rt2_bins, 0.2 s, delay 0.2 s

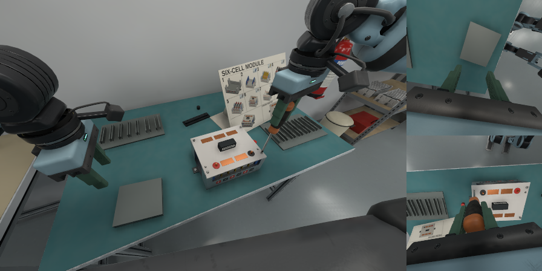R 425 -251 251, -2 -1 -100, -38 93 0, 29. L 371 195 193, -1 0 -100, -98 -21 1, 52. Base. Head -9 47. Camera 185 -12 478, 67 -10 -73, -15 -99 0

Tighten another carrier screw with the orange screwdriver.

0 128 129 128 128 127 40 255 128 128 128 128 128 128 134 128 128 128 128 128
